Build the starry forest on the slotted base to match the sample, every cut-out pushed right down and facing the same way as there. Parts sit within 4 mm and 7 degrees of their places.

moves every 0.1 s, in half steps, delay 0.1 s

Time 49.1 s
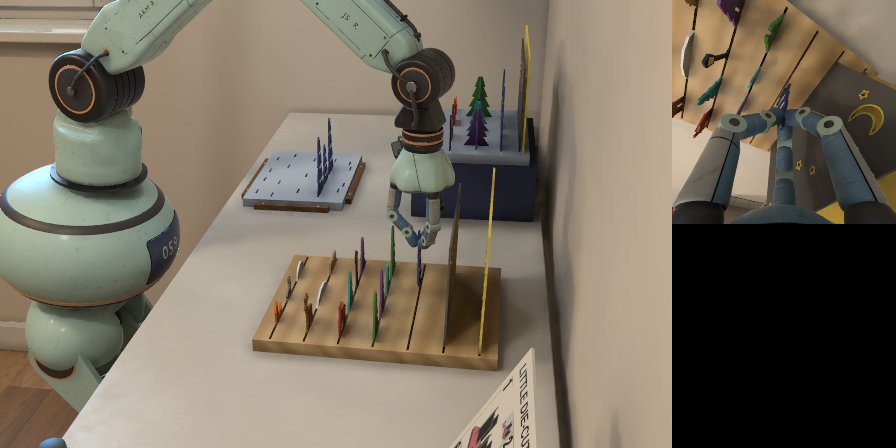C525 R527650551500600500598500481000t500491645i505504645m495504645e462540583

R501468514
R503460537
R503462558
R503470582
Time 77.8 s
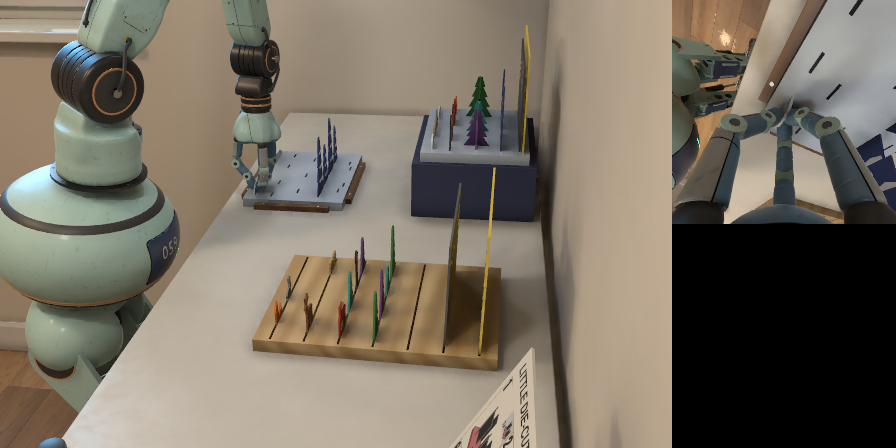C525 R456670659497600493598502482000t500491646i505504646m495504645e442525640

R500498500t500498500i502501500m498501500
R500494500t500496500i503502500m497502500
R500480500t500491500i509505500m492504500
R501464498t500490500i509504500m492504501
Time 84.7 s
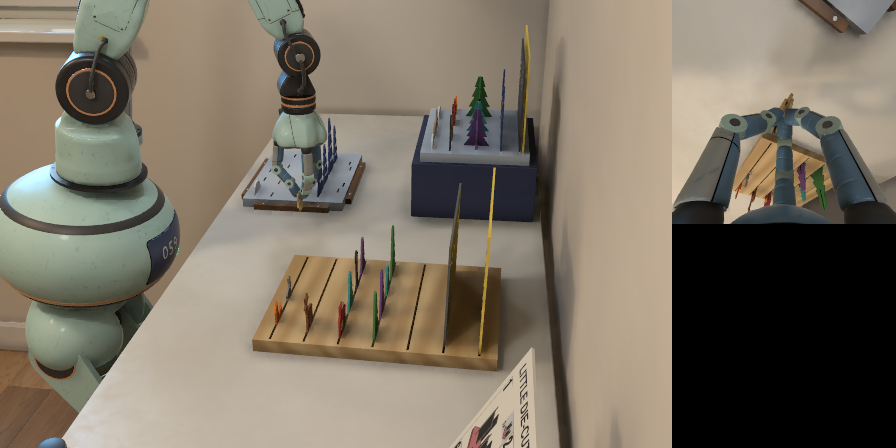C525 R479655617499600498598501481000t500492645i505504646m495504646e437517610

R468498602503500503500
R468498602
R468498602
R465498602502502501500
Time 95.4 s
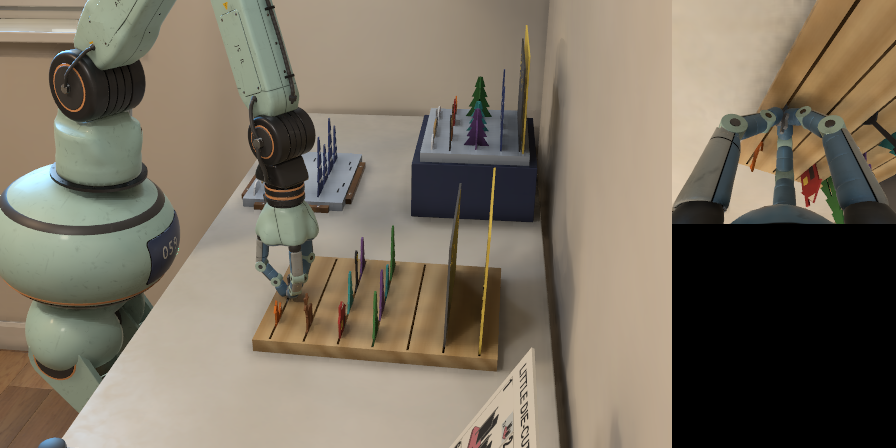C525 R477670550500600499598500481000t500491646i506504645m496504645e447530578

R501490498
R500486500
R500482500
R501480498
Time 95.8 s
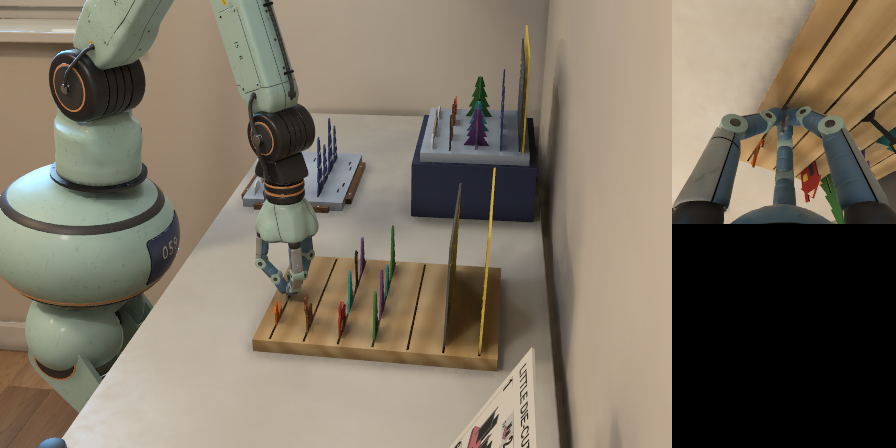C525 R477668550500600499598500481000t500491646i506504645m496504645e446529579

R501478498
R500480500
R497488500
hold
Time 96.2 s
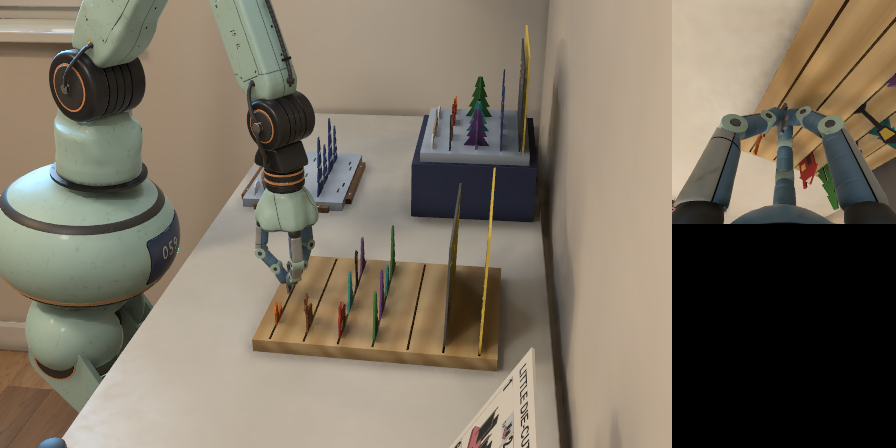C525 R477663550500600499598499481000t500491646i506504645m496504645e444526581

R500500500
hold
R502498501
R502484507
R503470518500494500500
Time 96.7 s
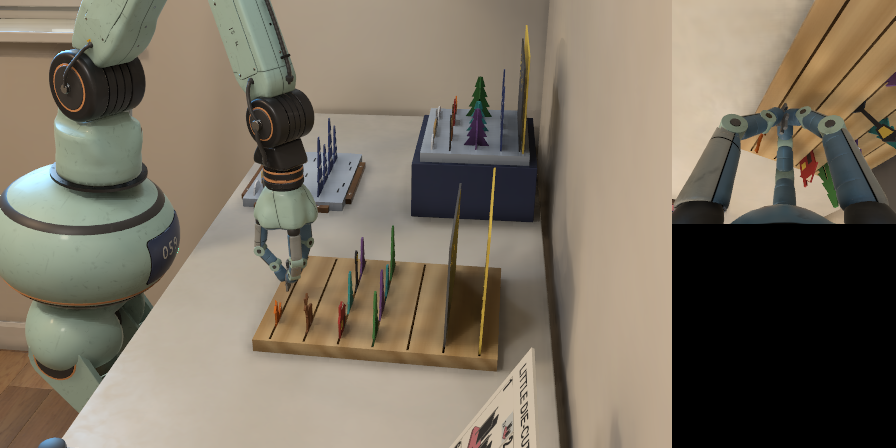C525 R477663550500600499598500481000t500491646i506504645m496504645e443526581

R504468541500484500500
R509476566500476500500
R512484587502464501500
R513490598502452501500
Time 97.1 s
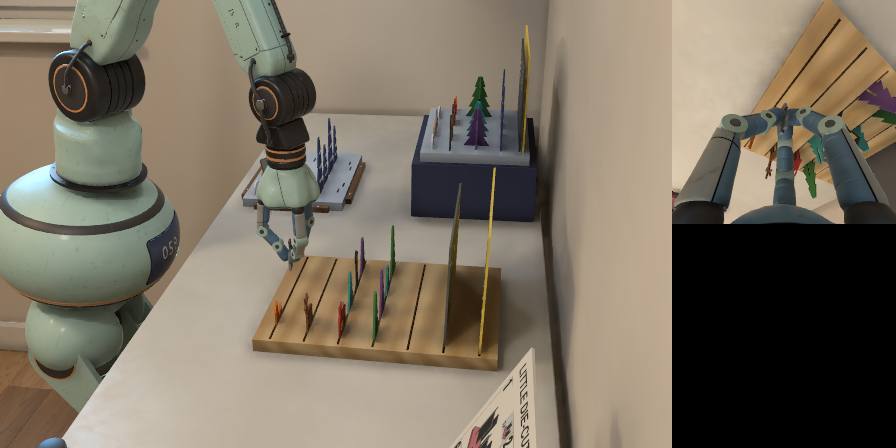C525 R478657559501600499600499492000t500491646i506504645m496504645e439521588

R512496600502444501500
R508498594502444501500
R505498592503442500500
R503498585501442498500
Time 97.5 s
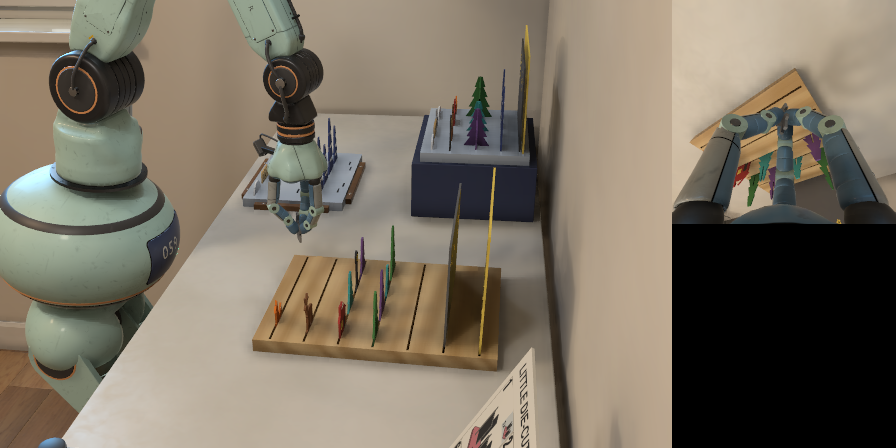C525 R480655580500600499595501531000t500491646i506504645m496504645e438519597

R501498578500442500500
R500500574502444501500
R498500572502442501500
R497500571503442500500
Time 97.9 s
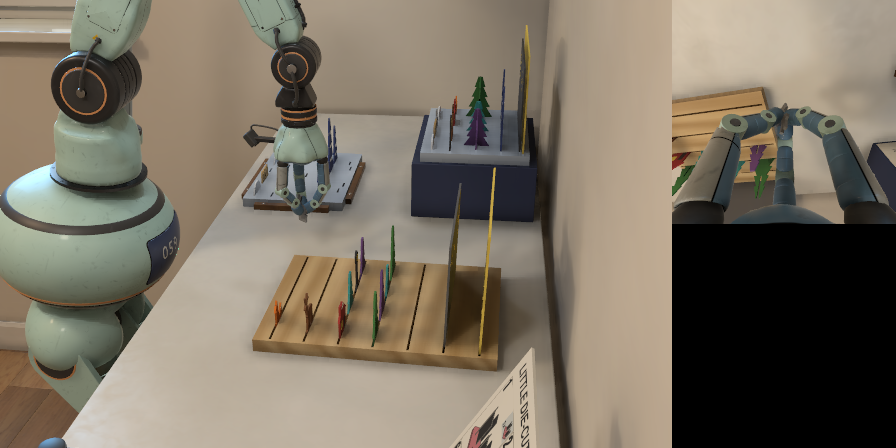C525 R481655598500600499573501568000t500491646i506504645m496504645e437517604

R494498571503444500500
R494498569500444500500
R492498567500442500500
R492500567502444501500
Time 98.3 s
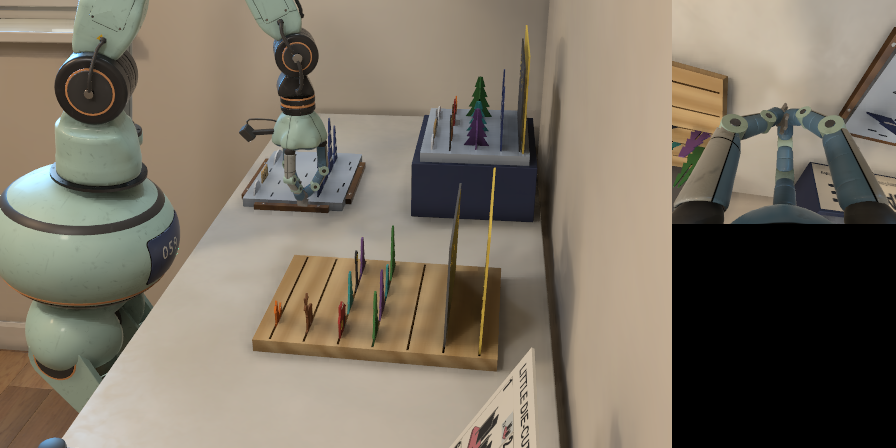C525 R480655613500600499536501593000t500491646i506504645m496504645e436517610

R491500569502444501500
R491500569502444501500
R490500570503442500500
R488498569501442498500
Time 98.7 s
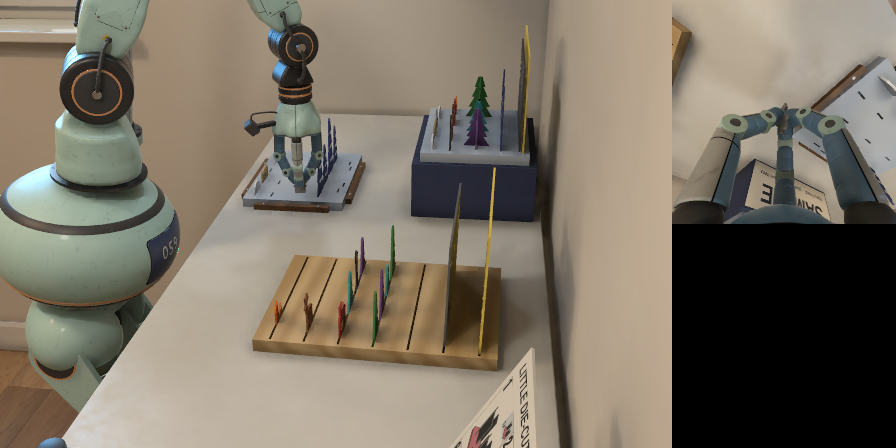C525 R478655628500600499494502600000t500491646i506504645m496504645e436517615

R484496568500444500500
R481498571502444501500
R480500572502442501500
R478502574502442501500
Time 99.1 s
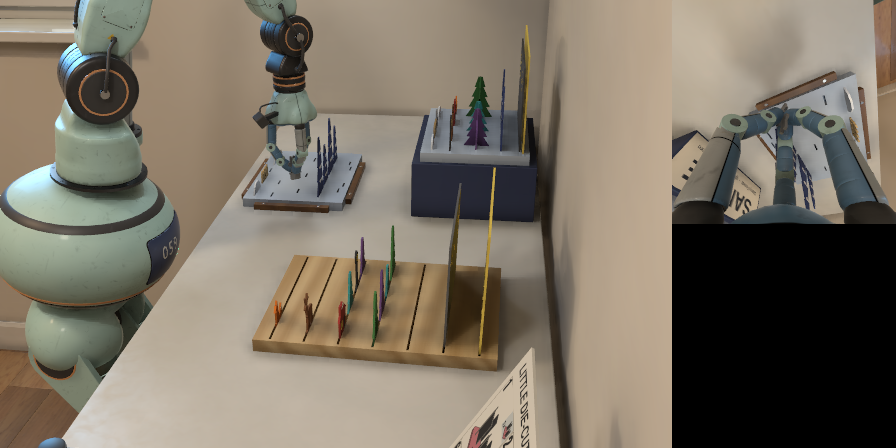C525 R475654644501600499452502588000t500491646i506504645m496504645e436517621

R476502580503444500500
R475500587501444498500
R470498590500444500500
R463498592502444501500
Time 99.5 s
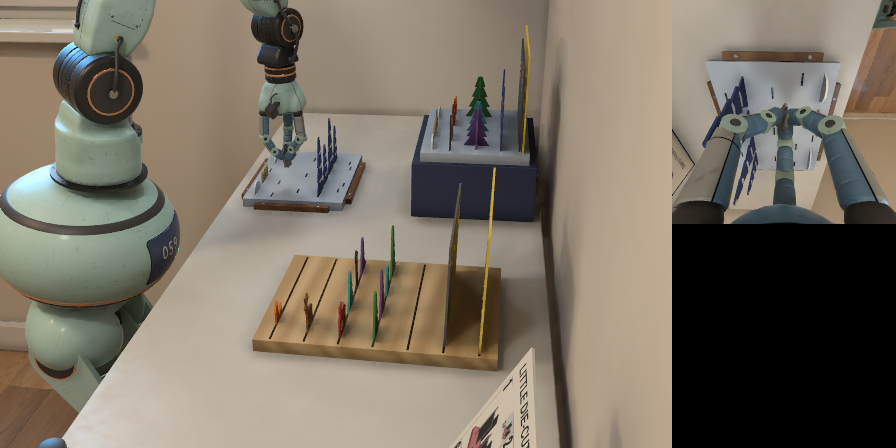C525 R470654661502600499419502559000t500491646i506504645m496504645e435518629

R463506589502450501500
R466520582502460501500
R473536564502474501500
R482544545503484500500
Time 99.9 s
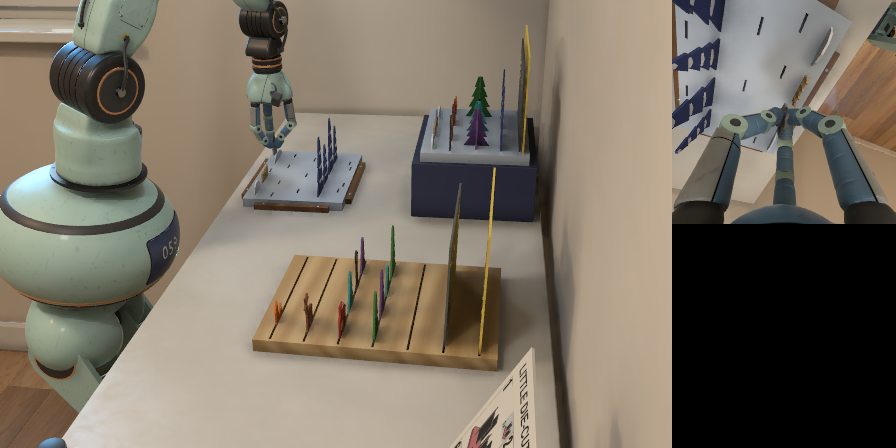C525 R462656681502600499403502525000t500491646i506504645m496504645e435521640

R490542523
R495536506
R498520499
R500506500500500500500
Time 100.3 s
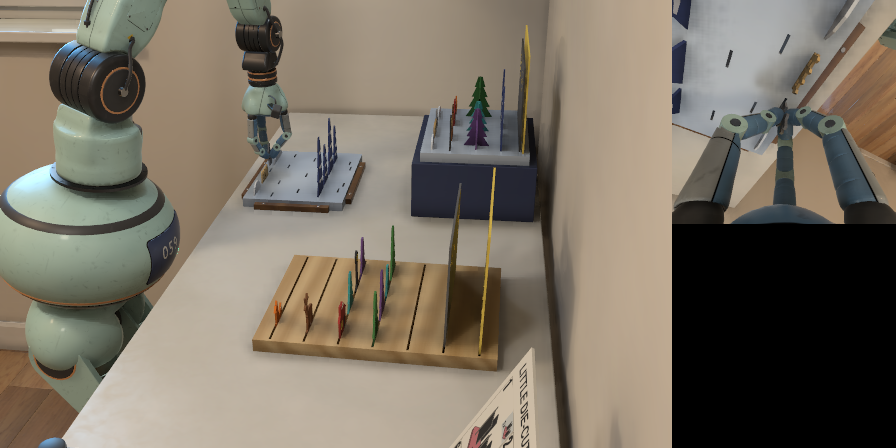C525 R459665687502600500402502518000t500491646i506504645m496504645e438527648

hold
hold
R500506500
R500510500
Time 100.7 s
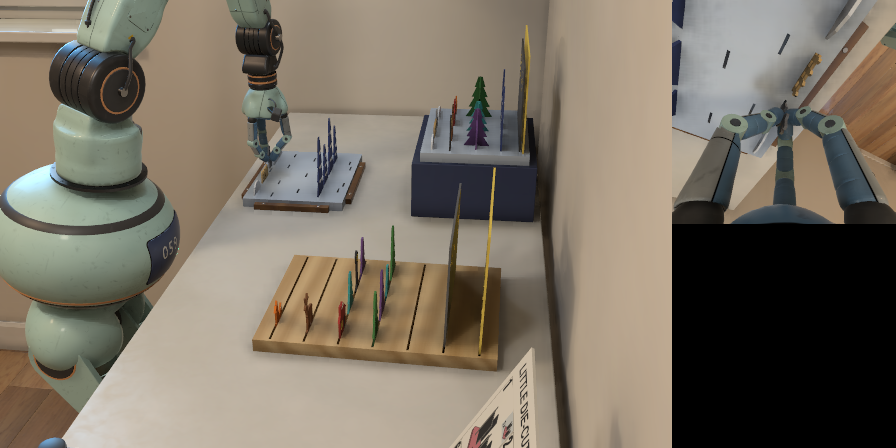C525 R459666687502600500402502518000t500491646i506504645m496504645e439527649

R500508500
R500506500
R500508500
R500508500
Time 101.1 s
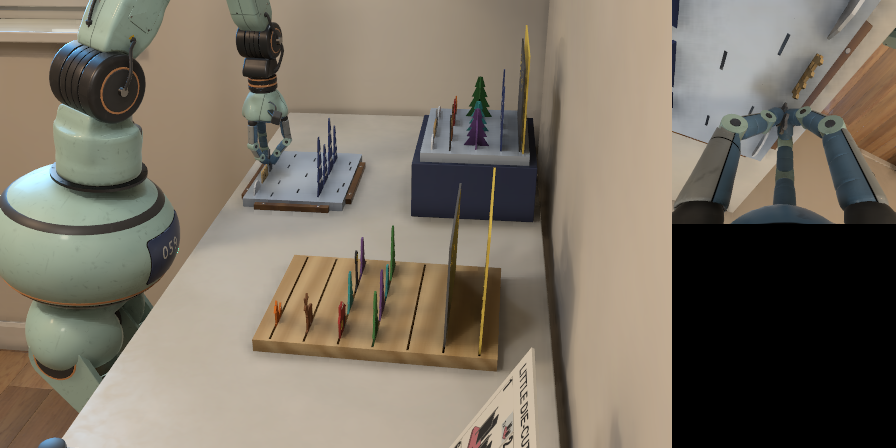C525 R459667687502600500402502518000t500491646i506504645m496504645e440528650

hold
R500502500
hold
hold
R500506500
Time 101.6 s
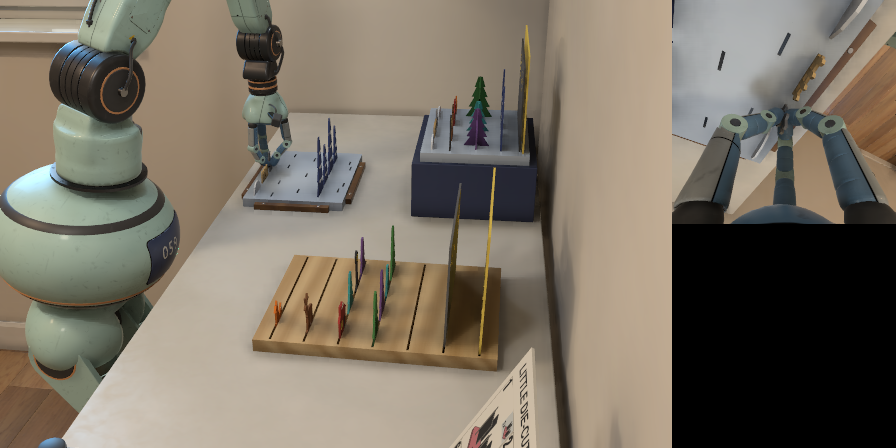C525 R459668687502600500402502518000t500491646i506504645m496504645e440529651

R500512500
R500512500
R500510500
R500506500
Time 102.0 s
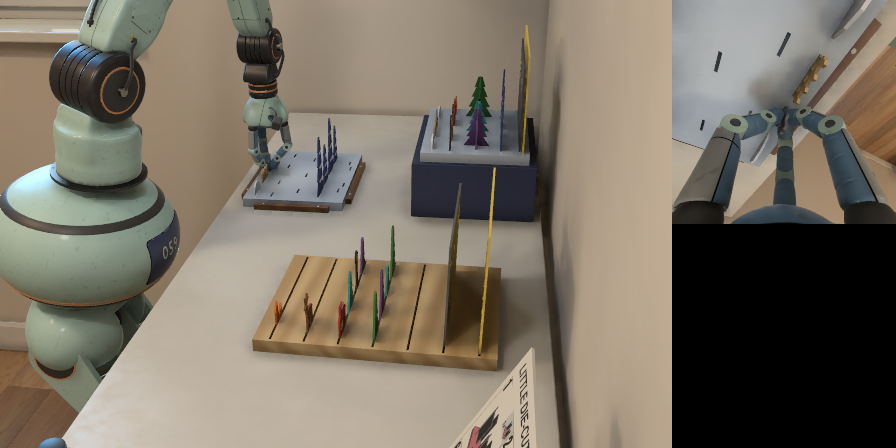C525 R459670687502600500402502518000t500491646i506504645m496504645e441530652

hold
hold
Rt500512493i486492490m514491490
R498502499t500499500i499500500m501500500
